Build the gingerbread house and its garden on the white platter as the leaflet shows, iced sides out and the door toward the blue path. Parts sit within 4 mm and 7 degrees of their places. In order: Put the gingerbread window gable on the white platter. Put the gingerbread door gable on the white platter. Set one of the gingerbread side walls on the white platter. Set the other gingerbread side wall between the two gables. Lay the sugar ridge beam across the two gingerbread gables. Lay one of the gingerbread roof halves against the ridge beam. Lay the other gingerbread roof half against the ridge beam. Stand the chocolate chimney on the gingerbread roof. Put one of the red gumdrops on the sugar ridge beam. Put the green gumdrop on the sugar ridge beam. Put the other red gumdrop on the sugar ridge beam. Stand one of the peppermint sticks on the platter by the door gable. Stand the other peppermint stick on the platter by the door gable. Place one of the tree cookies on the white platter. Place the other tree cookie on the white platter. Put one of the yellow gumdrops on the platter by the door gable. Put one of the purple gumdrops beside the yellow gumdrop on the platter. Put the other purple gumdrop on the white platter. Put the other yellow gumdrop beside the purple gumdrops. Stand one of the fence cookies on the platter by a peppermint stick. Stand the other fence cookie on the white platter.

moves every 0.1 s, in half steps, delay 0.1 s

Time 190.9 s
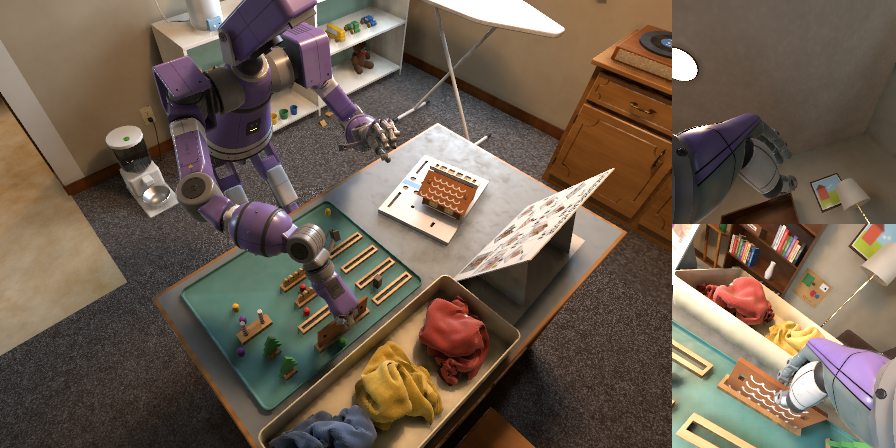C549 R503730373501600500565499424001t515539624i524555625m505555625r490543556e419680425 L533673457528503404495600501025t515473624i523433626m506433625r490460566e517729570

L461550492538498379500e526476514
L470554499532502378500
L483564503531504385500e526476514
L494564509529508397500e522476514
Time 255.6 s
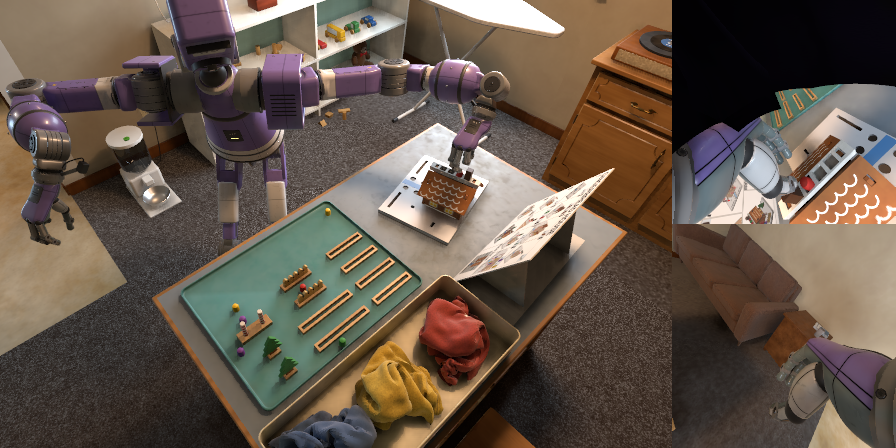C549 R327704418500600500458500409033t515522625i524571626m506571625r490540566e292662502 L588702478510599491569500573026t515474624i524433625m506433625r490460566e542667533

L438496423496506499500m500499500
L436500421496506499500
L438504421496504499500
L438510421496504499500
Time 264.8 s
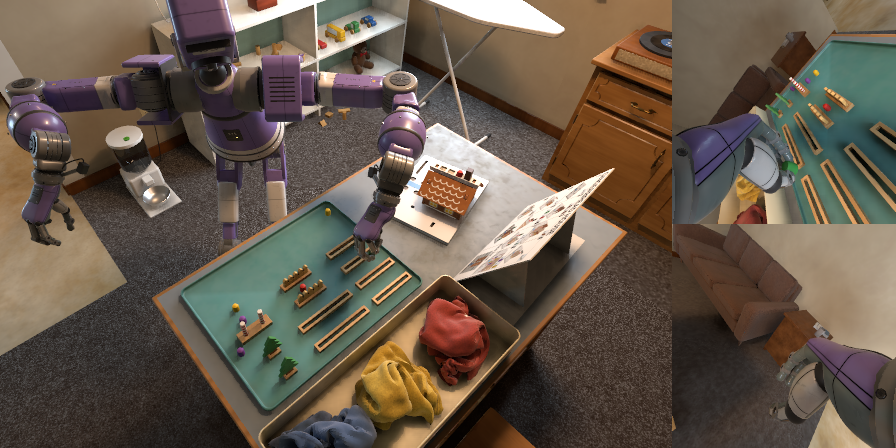C549 R327705418500600500458500409033t515522625i524571626m506571625r490540566e292662502 L523712411519596482573499569009t515466624i524440625m506444625r490458556e543661504

L541478582504498499500
L543478586504498499500
L543478586503498496500
L545476586503498496500
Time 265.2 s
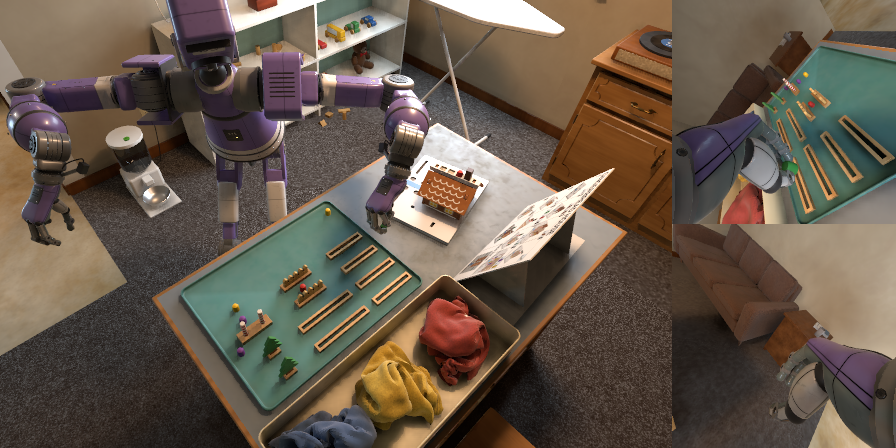C549 R327705418500600500458500409033t515522625i524571626m506571625r490540566e292662502 L531708428520596483572497570009t515466624i524440625m506444625r490458556e544672521

L547476587
L545478584504498499500
L547478585504498499500
L549480583503498496500
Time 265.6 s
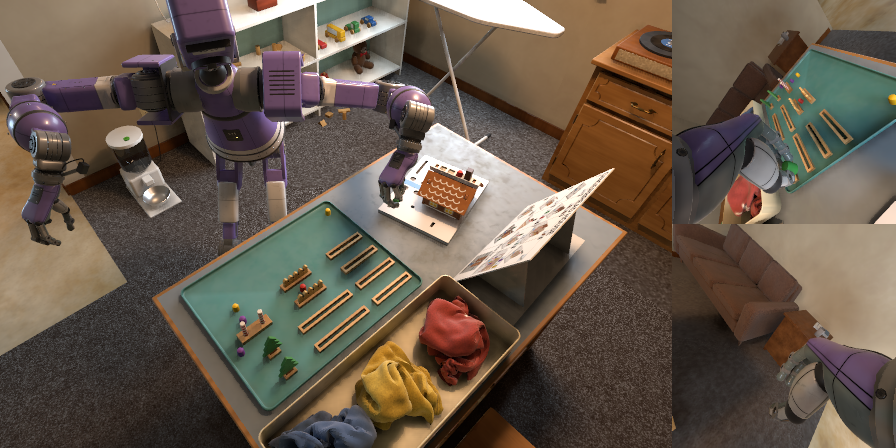C549 R327705418500600500458500409033t515522625i524571626m506571625r490540566e292662502 L541703446522596484571495571009t515466624i524440625m506444625r490458556e540683534

L554484580503498496500
L561486575
L569490572504498499500e492502525
L575498565
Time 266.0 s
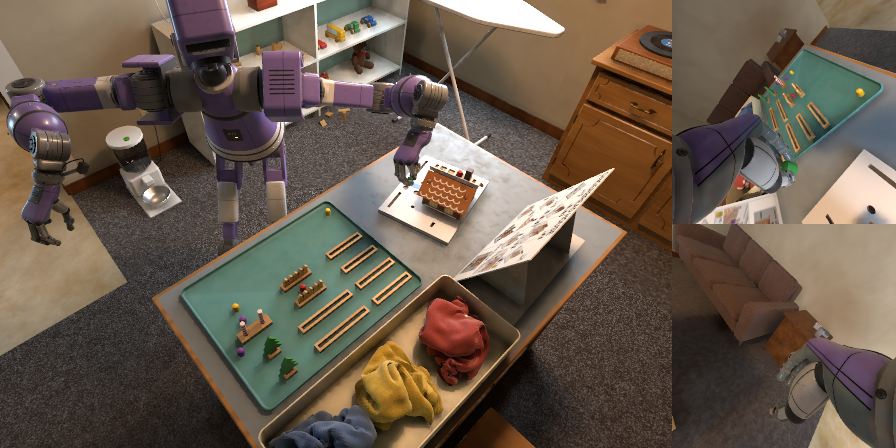C549 R327705418500600500458500409033t515522625i524571626m506571625r490540566e292662502 L552699463524596485570494572009t515466624i524440625m506444625r490458556e536688541

L579504560502498498500
L582506554503498496500
L585508552503498496500t500491497i499507498m500503499r500499500
L585508548
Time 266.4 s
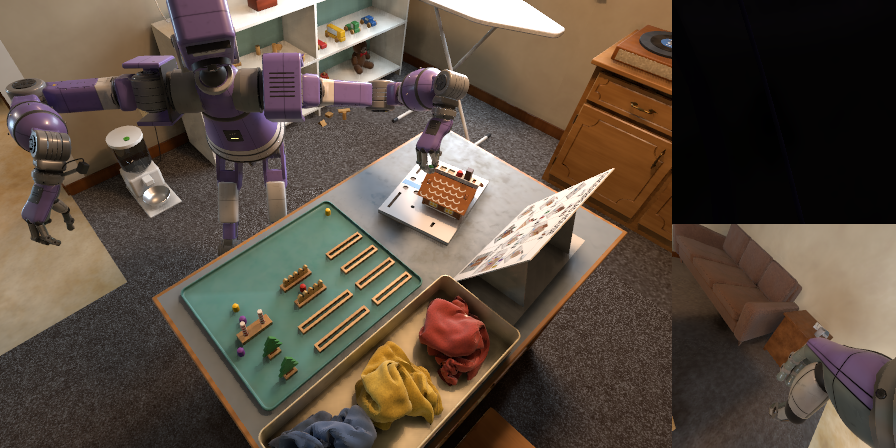C549 R327704418500600500458500409033t515522625i524571626m506571625r490540566e292663502 L569701475525596487568492573009t515466624i524440625m506444625r490458556e535688544

L580510545
L569516540503498496500
L546526528
L526534516
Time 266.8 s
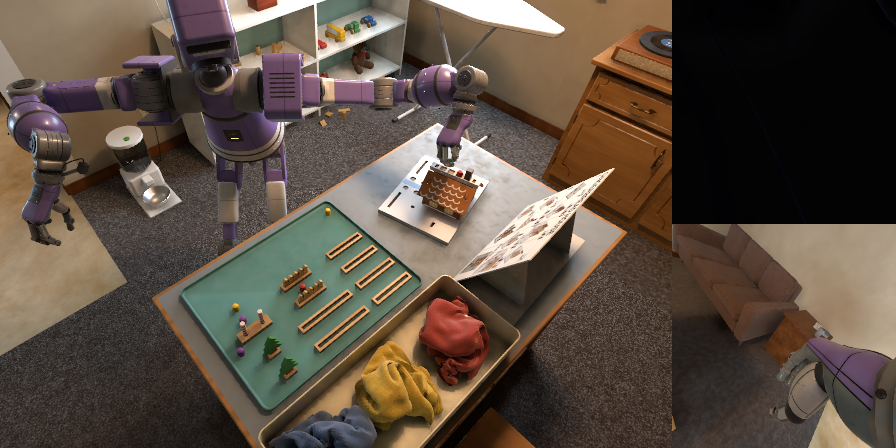C549 R327705418500600500458500409033t515522625i524571626m506571625r490540566e292663502 L585704485526596488567491573009t514466624i524441625m506443625r490457556e537685542

L509530508
L502520502e496502510
L500510500
hold
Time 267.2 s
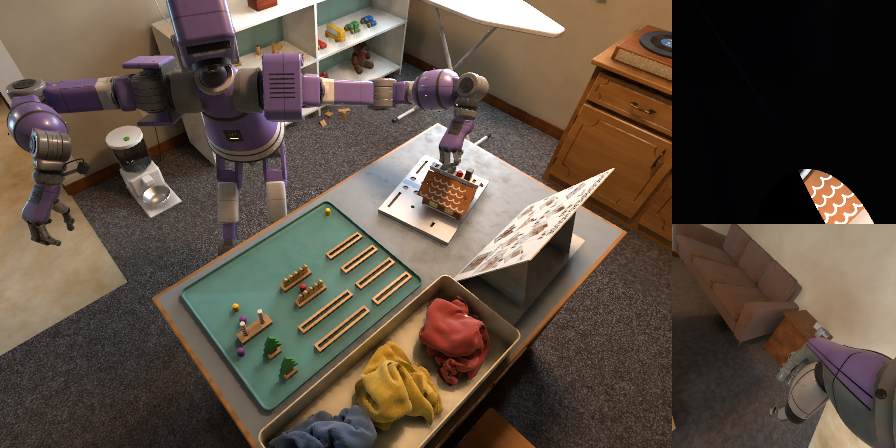C549 R327705418500600500458500409033t515522625i524571626m506571625r490540566e292663502 L586709486527596488567490573009t514466624i524440625m506443625r490457556e536686543

hold
hold
Lt502491498
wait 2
Le499492504
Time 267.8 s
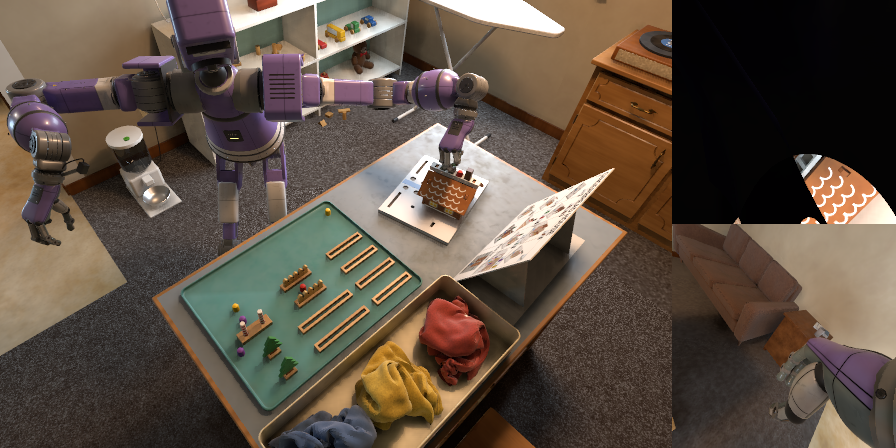C549 R327705418500600500458500409033t515522625i524571626m506571625r490540566e292663502 L586709486527596488567490573009t514466624i524440625m506444625r490457556e536686544

Le500478514
Le501468520
Le501466520
Le499466518
